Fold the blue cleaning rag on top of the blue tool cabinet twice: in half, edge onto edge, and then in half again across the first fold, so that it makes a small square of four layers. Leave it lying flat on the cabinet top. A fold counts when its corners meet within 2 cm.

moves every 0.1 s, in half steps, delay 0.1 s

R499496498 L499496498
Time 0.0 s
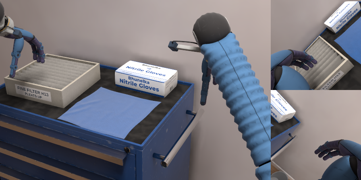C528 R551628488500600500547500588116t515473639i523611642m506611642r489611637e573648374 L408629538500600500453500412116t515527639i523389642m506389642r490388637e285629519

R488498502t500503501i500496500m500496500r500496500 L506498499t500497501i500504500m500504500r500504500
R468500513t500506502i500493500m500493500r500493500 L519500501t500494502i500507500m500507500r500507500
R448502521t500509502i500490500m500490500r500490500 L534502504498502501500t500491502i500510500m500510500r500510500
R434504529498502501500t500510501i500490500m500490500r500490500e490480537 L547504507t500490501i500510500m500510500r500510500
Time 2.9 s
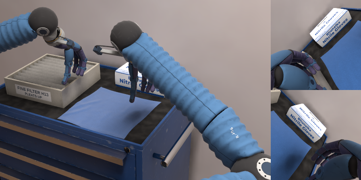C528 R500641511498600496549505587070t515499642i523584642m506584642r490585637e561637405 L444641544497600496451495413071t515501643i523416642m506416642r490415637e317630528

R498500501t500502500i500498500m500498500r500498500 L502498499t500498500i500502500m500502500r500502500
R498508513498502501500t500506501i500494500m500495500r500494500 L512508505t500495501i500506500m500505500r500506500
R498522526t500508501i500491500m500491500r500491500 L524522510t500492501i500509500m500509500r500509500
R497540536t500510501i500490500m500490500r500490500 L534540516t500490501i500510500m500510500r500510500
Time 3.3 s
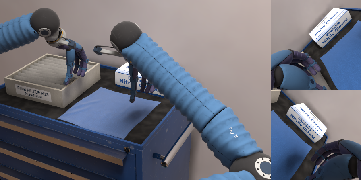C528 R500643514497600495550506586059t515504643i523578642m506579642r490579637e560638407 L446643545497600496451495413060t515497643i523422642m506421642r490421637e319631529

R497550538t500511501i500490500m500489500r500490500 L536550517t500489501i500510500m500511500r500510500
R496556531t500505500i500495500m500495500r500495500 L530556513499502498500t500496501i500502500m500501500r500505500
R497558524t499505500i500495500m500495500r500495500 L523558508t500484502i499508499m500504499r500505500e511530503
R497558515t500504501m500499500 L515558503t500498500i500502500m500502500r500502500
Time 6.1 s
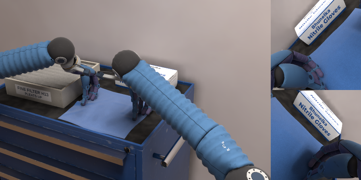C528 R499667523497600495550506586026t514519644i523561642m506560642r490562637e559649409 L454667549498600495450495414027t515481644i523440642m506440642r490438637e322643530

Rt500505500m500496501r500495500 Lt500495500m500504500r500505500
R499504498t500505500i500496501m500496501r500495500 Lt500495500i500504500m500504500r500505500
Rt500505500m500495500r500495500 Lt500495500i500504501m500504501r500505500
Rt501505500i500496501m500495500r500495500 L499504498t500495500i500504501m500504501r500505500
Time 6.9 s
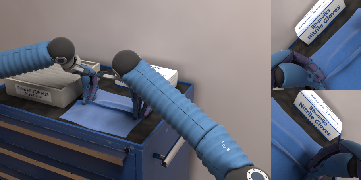C528 R499667523497600495550506586008t515526644i523550642m506549642r490549638e559649409 L454667549498600495450495414009t515475644i523451642m506450642r490451638e322643530

Rt500505500i500495500m500495500r500495500 Lt500495500i500505500m500505500r500505500
Rt500505500i500495500m500495500r500495500 Lt500495500i500505500m500505500r500505500
Rt500501500i500495500m500495500r500496500 Lt500495500i500505500m500505500r500504500
Rt500504500i500499499m500499500 Lt500495500
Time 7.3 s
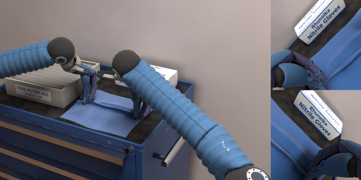C528 R499667523497600495550506586001t515527644i523543642m506543642r490543638e559649409 L454667549498600495450495414002t515473644i523456643m506456643r490457638e322643530

Rt501511500i499496498m500498499 Lt501494500i499502499m500502499
R499504498t501518499i498494496m500497498 Lt501487500i498505497m500503498
Rt501519499i498493497 Lt501481499i497508496m500505497
hold
Li498508496
Rt502518499 Lt502481499
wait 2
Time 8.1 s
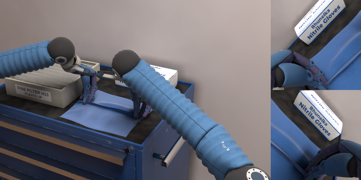C528 R499667523497600495550506586000t514529644i523543642m506542642r490542638e559649409 L454667549498600495450495414000t514472644i523458642m507457642r490458638e322643530

R502480499502500499500i498493496 L500480500502500499500
R503454501505500497500 L503454501504500498500
R503422505507500496500m499495498 L505422504507500496500m499505497
R505406509507500496500t501517499 L506406508508500498500
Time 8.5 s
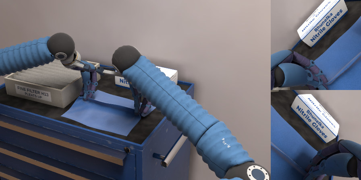C528 R500656524499600498550502586000t514530644i523544642m506543642r490542638e559645410 L455656550499600498450498414000t514471644i524458642m506457642r490458638e323640530

R510404519509500495500 L511404521508500498500e522456499
R520414533509500495500 L521414534507500496500e531456499
R529430550507500496500 L529428550507498496500
R536444563507500496500 L537444560507498496500
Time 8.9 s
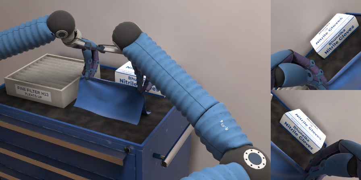C528 R505640533501600503550497586000t514531644i523544642m505543642r490542638e556636414 L460639559501600503450503413000t514470644i524457642m506457642r490458638e329630530

R535464561507500496500 L534464559507500496500
R527478547507500496500 L528478548507500496500
R516488525 L514488526
hold
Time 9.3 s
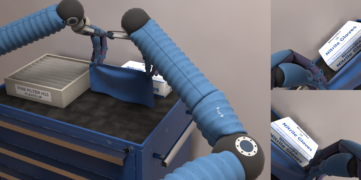C528 R510636542503600506550493586000t514531644i523544642m505543642r490542638e553632418 L465636568503600506450506413000t514470644i524457642m506457642r490458638e336628530

R499496498
hold
hold
hold
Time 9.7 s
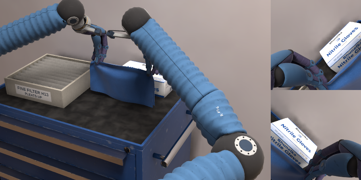C528 R510636542503600507550493586000t514531644i523544642m505543642r490542638e553632418 L465636568503600506451507413000t514470644i524457642m506457642r490458638e336628530

hold
R490504481504500498500 L490504481504500498500
R479514461509500495500 L477514462509500495500
R468524445511498492500 L468524445512502493500e453522500
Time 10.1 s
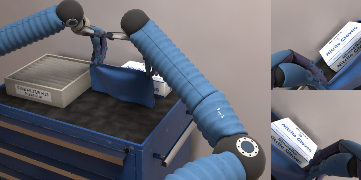C528 R508638539505599509550489586000t514531644i523544642m505543642r490542638e555634415 L463638565505599509451510414000t514470644i524457642m506457642r490458638e332630530

R463530436513498491500 L464530437514502492500e443526499
R462538434514500492500 L462540434514500492500e444532498
R466544437514500492500 L463546436513500491500e448534496
R467548438514500492500e521542466 L465546439513500491500
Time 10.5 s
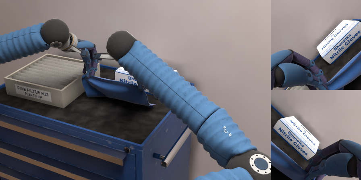C528 R500647525512597521548475584000t514531644i523544642m505543642r490542638e561640406 L455647551512597521452524416000t514470644i524457642m506457642r490458638e319635529

R465548439514500492500 L466548441514500492500
R466552441513500491500 L469552442514500492500
R470550444513500491500 L469550442514502492500
R472550447512500493500 L470548448512500493500
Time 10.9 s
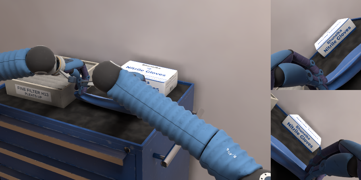C528 R495656515518594530546465581000t514531644i523544642m505543642r490542638e564647400 L449656541517594530453535419000t514470644i524457642m506457642r490458638e309642528

R474542452511500494500 L473542453511500494500e471528493
R481532465507500496500 L479530466509500495500e477520494
R487520475505500497500i497492496m500495497 L487520475505500497500e489516497
R492510486t501511499i498497498m500500498r500504500 L492512486502500499500t501488499i498503497m500500498r499496500e493514499
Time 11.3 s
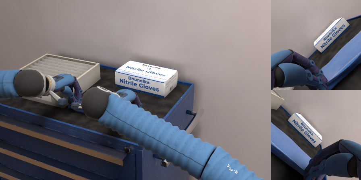C528 R491664507521591537545458579000t514531644i523544642m505543642r490542638e566651396 L445664534521591536455542421000t514470644i524457642m506457642r490458638e305647527

Rt501502500i500506500m501508500r500510500 Lt501497500i500493499m500492499r500490500e496504500
Rt501495500i500512500m501513500r500513500 Lt501504500i501487500m500487500r500491499
R499498498t500493500i500512500m500512500 Lt500507500i500488500m500488500r500490500
Rt500493500m500507500r500507500 Li499491501m500493501r500492500
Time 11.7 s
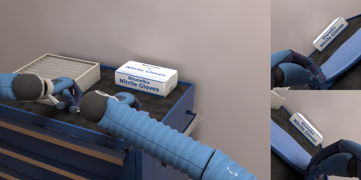C528 R490664507521591536545458579015t515527644i523557642m506557642r490555638e566652396 L445664533521591536455542421015t515473644i524444642m506443642r489446637e304647527

Rt500497500i500502500 Li499497500
Rt500499500
Li500501500
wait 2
R497496495 L497496495502500499500
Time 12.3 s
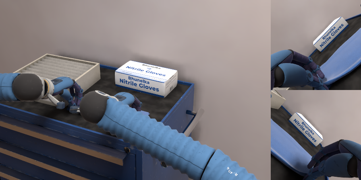C528 R490664507521591536545458579017t515525644i523557642m506558642r490558638e566652396 L445664533521591536454542421017t515474644i523443642m506442642r490442637e304647527

R494498489502500499500 L494496489
R491498482 L491498482
R489498476 L488498477
R485496467 L483498468
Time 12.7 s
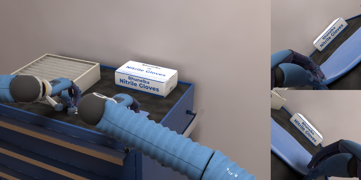C528 R488664503521590537545457578017t515525644i523557642m506558642r490558638e566652395 L442664530521590537455543422017t515474644i523443642m506442642r490442637e303647526

R480494463t500498500i500502500m500502500r500502500 L480492463500502500500t500502500i500498500m500499500r500498500
R483480468496500502500t500494500i500506500m500505500r500506500 L483474468500510500500t500505500i500495500m500495500r500495500
R490460478493500504500t500491500i500509500m500508500r500509500 L489454476500524500500t500509500i500492500m500492500r500492500e467480488
R508432485489500506500t500489500i500510500m500510500r500510500 L500442491500540500500t500511500i500490500m500490500r500490500e446478484
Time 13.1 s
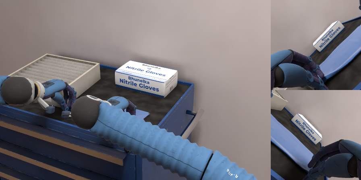C528 R485661498520591535545460579028t515520644i523563642m506563642r490564638e566649395 L440660524524590535448543426027t515479644i523438642m506437642r490437637e298645525

R524412485486500508500t500489499i500510500m500511500r500510500 L512440501498556501500t500509500i500491500m500492500r500492500e447486481
R545410483484500509500i500507500r500507500 L524448510498562501500e459490483
R560418481486500508500 L535454515498564501500i500498500
R575428478486500508500 L546460518498564501500
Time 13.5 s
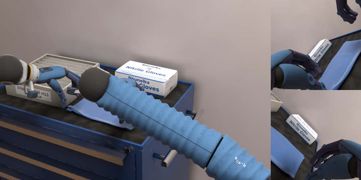C528 R494644494515595526547470583047t515511644i523573642m506574642r490574638e568640390 L445650525535591522422541453044t515488644i523429642m506429642r490429637e290641522

R584442475484500509500t500498500 L552470520497564504500
R591452471484500509500 L556478520497562504500
R592460469486500508500 L560482518497562506500
R594466468486500508500 L561486517498562510500
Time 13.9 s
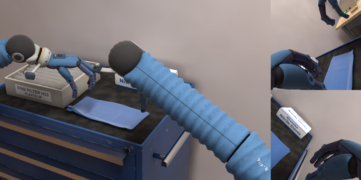C528 R512634488509599515549483586049t515509644i523573642m506574642r490574638e572636377 L456645528536593504407537492044t515488644i523429642m506429642r490429637e298641525

R594470468486502508500 L561490517499564512500
R595478465484502509500 L558494514503564514500
R590482465486500508500 L551496511504560516500
R571486471489500506500 L539496504506548515500
